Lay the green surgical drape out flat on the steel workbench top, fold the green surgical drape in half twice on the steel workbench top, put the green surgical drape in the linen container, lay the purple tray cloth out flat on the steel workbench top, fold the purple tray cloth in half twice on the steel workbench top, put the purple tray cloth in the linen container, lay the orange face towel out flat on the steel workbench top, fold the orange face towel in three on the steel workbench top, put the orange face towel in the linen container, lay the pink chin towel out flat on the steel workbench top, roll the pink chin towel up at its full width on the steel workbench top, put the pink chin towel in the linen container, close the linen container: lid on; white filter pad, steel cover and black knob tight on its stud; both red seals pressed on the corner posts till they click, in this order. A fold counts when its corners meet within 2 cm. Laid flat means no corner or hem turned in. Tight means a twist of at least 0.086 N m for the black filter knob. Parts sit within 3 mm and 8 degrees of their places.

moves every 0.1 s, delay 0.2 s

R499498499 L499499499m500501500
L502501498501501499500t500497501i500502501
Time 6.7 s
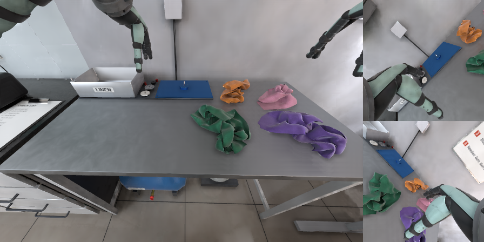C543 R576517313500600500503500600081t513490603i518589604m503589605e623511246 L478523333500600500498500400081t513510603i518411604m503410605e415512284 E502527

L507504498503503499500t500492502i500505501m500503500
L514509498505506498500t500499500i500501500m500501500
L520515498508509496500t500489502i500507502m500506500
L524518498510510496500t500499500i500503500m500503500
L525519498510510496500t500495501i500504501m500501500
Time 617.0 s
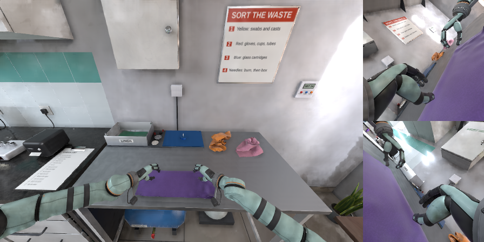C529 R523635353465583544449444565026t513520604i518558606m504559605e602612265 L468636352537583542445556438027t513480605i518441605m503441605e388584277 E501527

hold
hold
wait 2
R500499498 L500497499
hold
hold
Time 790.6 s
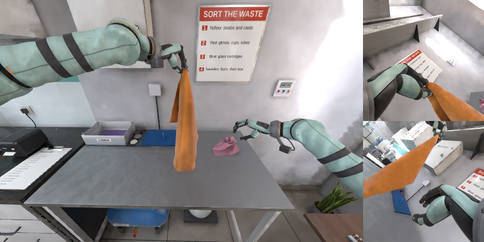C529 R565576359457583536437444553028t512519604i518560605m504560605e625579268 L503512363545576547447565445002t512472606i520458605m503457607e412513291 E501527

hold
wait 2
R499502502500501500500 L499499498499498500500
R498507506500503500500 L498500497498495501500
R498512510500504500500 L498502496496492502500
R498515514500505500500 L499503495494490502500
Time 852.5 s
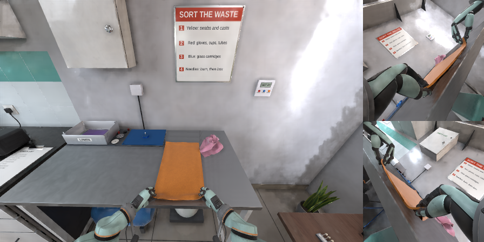C529 R526640330466575556462434565000t511532606i518542606m505543607e600623236 L470641328535575556460566436000t511470605i516460605m502457607e393613240 E501527

R500494501t501504499i498503501m500500499 L500495500t501496499m501499498
R501495498t502498499i498508500m500505499 L500495498t501502499i499491500m501494498
R503497494t502500499i499502499m500502500 L498496494t501500499i499495499m501498499
R505498490t502493499i499509498m500508499 L495497489t501507499i499491498m501492499
R507497486t501498499i500502499m500501500 L493497486t500503500i500498500m500497500
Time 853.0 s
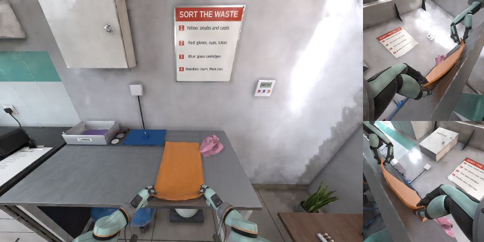C529 R526638329466576556462434565004t512531605i518548606m503548605e601622236 L469640327535575556460566436006t513469604i518451605m503451605e391611239 E501527

R508496484t500494500i500505500m500505500 L492497485t500508501i500494501m500493501
R510496485 L491496484t500505501i501497501m500496501
R511491487t499491500i500508500m500509500 L490491486t500509500i500493500m500492500
R510486489t500497500i500502500m500503500 L490486490t500502500i500499500m500499500
R508485492t500493500i500506500m500506500 L492485494t500506500i500495500m500495500
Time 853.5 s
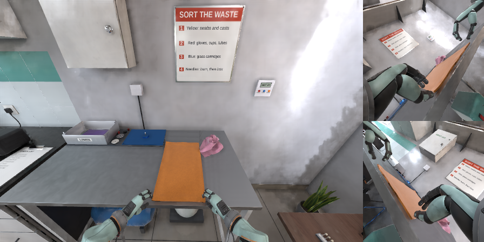C529 R531637323466575556462434565015t513526604i517553605m503553605e605620230 L465639321535575556460566436020t513477605i518444605m504444605e389610233 E501527

R506486496t500495500i500505500m500505500 L494487496
R503491498 L498491498
hold
hold
hold
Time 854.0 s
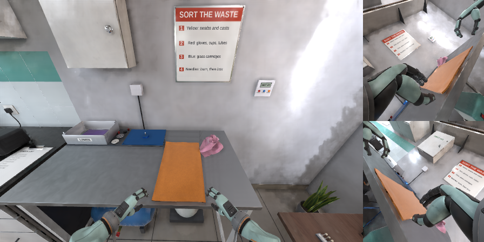C529 R534631320467575556462434565031t513518604i517561605m503561605e610617228 L461633318535575556460566436032t513483605i518439605m504439605e384604230 E501527

hold
hold
R500499500 L500499500
hold
R500499500 L500499500
L500499500
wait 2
R497498505 L504498505
R494499512499500500500 L509499513499501501500t500499500i500501500m500501500
R491500520498499499500i500499500m500499500 L514500521498501501500
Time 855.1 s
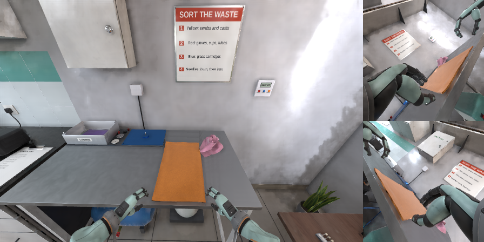C529 R534631321466575556462434565032t513518604i517562605m503562605e610617228 L462633319535575556460566436032t513483605i518439605m504438605e384604230 E501527

R488500526498498498500t500501500 L517500527498501501500t500498500e505498541
R488501526497499498500t500504500i500498500 L517501528497501502500t500499500m500501500e506496542
R489501523497499499500t500502500m500498500 L516501525497501502500t500499500
R490501519498498499500t500504500i500498500 L514501520498502502500t500499500i500501500m500501500
R492502515498499498500t500500501e498494525 L512501517498502502500
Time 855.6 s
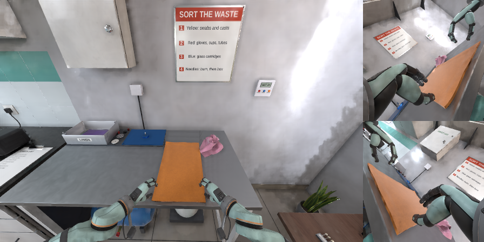C529 R528633332467578553459438567029t513519604i517560605m503561605e607617242 L470634331534578552458562434030t513482605i518439605m504440605e387605247 E501527

R494503511497499498500t500503500e499493521 L510502513497501502500t500495499i500503499m500502499
R496503509497499498500t500499500i500501500 L507503510497501502500t500499500i500501500m500501500
R497504505498499499500i500500501m500499500 L504503506498501502500i500501500
R498505502499499499500 L502504502498501501500
R499507500499499499500i500499500 L501506499
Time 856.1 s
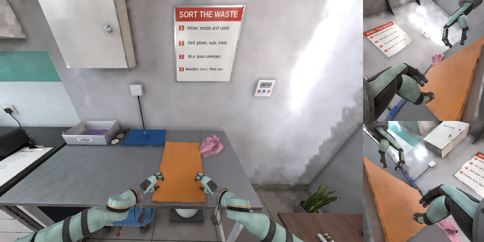C529 R524635340469582548456443569025t513521604i517559605m503559605e605615254 L475637340533582548454558433025t513479604i518441605m504441605e391603261 E501527

R500507499 L500508499
R501506499 L501506499
R500504499 L501504499
R500502499 L500502499
hold
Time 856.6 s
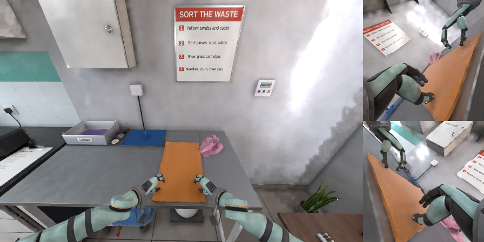C529 R523640341469583547454444569026t513520604i517558605m503558605e604615255 L476641340533583546453556432026t513480605i518442605m504441605e392604262 E501527

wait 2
Lt500503500
hold
Rt500498501 Lt499504500
R500500499
L500499499t499505501
hold
Rt500497500
Lt500505501
R500499498t500496500 L500500497
R500499496 L500500495
R500499493 L500499492
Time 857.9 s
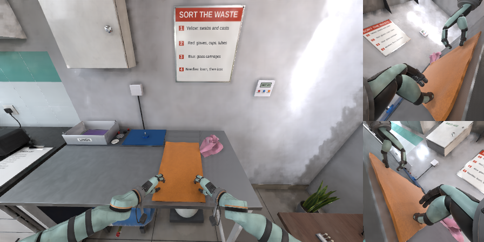C529 R523640340469583547454444569024t513521604i517558605m503558605e603616255 L476641340532583546453556432025t513479604i518442605m504441605e392605262 E501527

R500499491t500496501 L499499489t500506501
R500500490t500496501 L500500488
R499500490t500496501 L500500488t500506501
R499499490 L500500488
R500500490t501495500 L500500488t501506501
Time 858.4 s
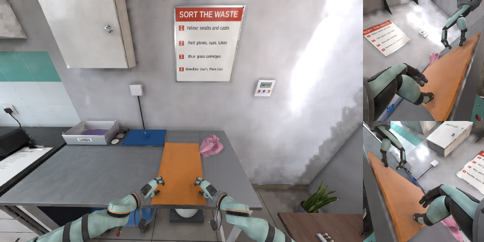C529 R524640337469583547454444569024t512521604i517558605m503558605e604617251 L476641336532583546453556432025t512479604i518442605m504441605e391606258 E501527

R500500491 L500500488
R500500491 L500500489
R500500492t500495501 L500500491
R499499494 L500500494
L500500496
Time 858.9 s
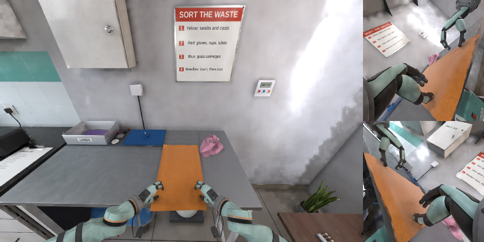C529 R524640332469583547454444569025t513521604i517558605m503558605e604618248 L476641330532583546453556432025t512479605i518442605m504441605e390606254 E501527

Lt501507501
R500500499t501495501
hold
R500499499t501494501i500501500m500501500 L500499499t502507500i500499500
R500496499501501501500 L500496499501499500500
R500492499502502502500t500493500i500502500m500502500 L500492499502499499500t501509500i500498500m500498500
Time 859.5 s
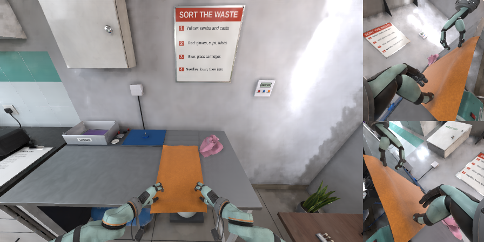C529 R523640331469583547454444569026t513520605i517559605m503558605e605618247 L476641329532583546453556432026t513480605i518441605m504441605e390606253 E501527

R500488497502503502500t500494500 L500487498503498498500
R501484495504504502500t500497500i500502500m500502500 L500484496504497498500i500496500m500496500
R503486488506503504500i500504500m500504500 L498487489505497497500t499499500m500496500
R506490480507501505500t500501500 L497491481507498496500t499499500i500496500m500496500
R507493471508500505500t500498499i500506500m500506500 L496493472508500495500t499500500i500495500m500495500
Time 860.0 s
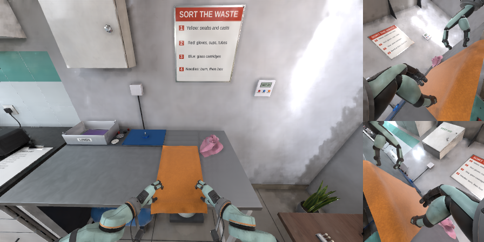C529 R524635330469579552460439568035t513513605i517561605m503561605e603620243 L475635328533579551457561433037t513488605i518438605m504438605e390608250 E501527

R506497466509500505500t500500499i500502500m500502500 L495497466508500495500i500497500m500497500
R503507467508500504500t500496500i500505500m500505500 L494506469508500495500t500503500i500496500m500496500
R500517473506500503500t500498500i500502500m500502500 L494515476507500496500t500502500i500498500m500498500
R499524485506500503500t500494500i500506500m500506500 L496522486506500496500t500505500i500495500m500495500
R498526495506500504500t500498500i500502500m500502500 L498526496505500496500t500502500i500498500m500498500
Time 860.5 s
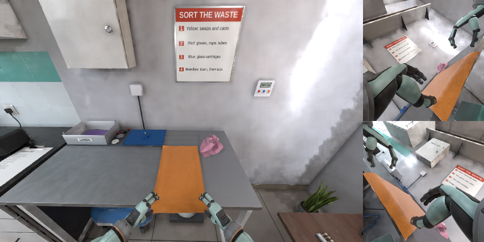C529 R526635315463568563466427559043t513512605i518567605m503567605e600623220 L473635314539568562463573442044t513489605i518433605m504432605e394615226 E501527

R499525502506500504500t500493500i500507500m500507500 L499525502505500497500t500507500i500493500m500494500
R500520505505500503500t500498500i500502500m500502500 L501521504505500497500t500502500i500498500m500498500e555516481
R499511508503500502500t500495500i500505500m500505500 L502512507504499498500t500505500i500495500m500495500e537511495
R498503511i500502500m500502500 L503504511e513506507
R497501515t500497500i500503500m500503500 L504500514500500499500t500503500
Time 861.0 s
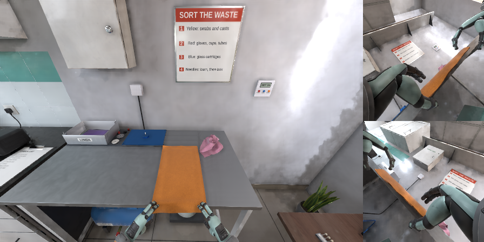C529 R526647314458558570471419550055t513506605i518573605m503573605e582628208 L472648313543559569468581451055t513494605i518427605m503427605e424626206 E501527

R497500516t500498500 L503499515
R498499513 L502499513
R499498509t500502500i500498500m500497500 L502499509t500499500i500503500m500503500
R500496503t500504500i500496500m500495500 L501496503t500497500i500505500m500505500
R502493498t500507500i500493500m500493500 L499493497t500494500i500508500m500507500
